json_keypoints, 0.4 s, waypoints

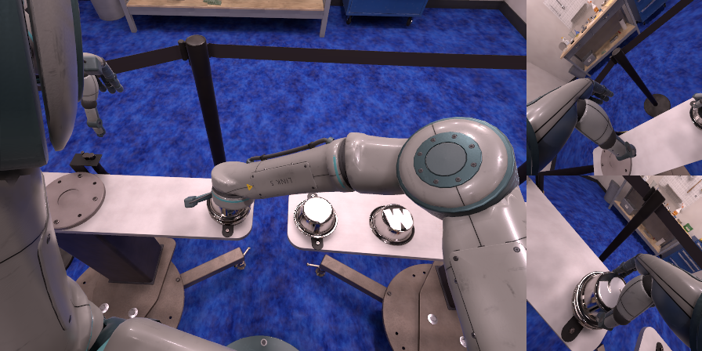R 461 223 71, 0 1 -100, 87 50 0, 77, tips 15 2 123, 24 94 122, 6 94 123, -8 29 64, -17 31 56. L 429 418 335, 0 0 -100, -94 -33 0, 93, tips 15 10 122, 21 -103 119, 4 -105 123, -13 -106 119, -28 -102 98. Camera 119 21 695, 55 17 -81, 29 -96 0
{"right": {"points": [461.4, 222.2, 191.2, 419.3, 198.7, 71.1, 503.4, 247.1, 71.3], "thumb": [14.7, 2.2, 122.5], "index": [24.1, 94.2, 121.9], "middle": [6.0, 94.3, 122.8], "ring": [-7.7, 28.9, 63.8], "little": [-17.1, 31.5, 55.9]}, "left": {"points": [429.1, 417.9, 455.5, 375.8, 399.3, 335.4, 482.6, 436.6, 335.5], "thumb": [15.0, 9.7, 122.0], "index": [21.3, -103.4, 119.1], "middle": [4.0, -104.9, 122.9], "ring": [-12.6, -105.6, 119.4], "little": [-28.3, -101.5, 98.4]}}

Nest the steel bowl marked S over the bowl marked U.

{"right": {"points": [460.6, 222.4, 194.8, 425.1, 202.8, 74.7, 495.9, 243.5, 74.9], "thumb": [16.9, 41.9, 115.3], "index": [21.8, 77.8, 123.6], "middle": [6.1, 70.8, 120.7], "ring": [-8.1, 29.4, 63.1], "little": [-16.6, 31.8, 56.3]}, "left": {"points": [429.1, 417.9, 455.3, 375.7, 399.4, 335.3, 482.5, 436.7, 335.4]}}
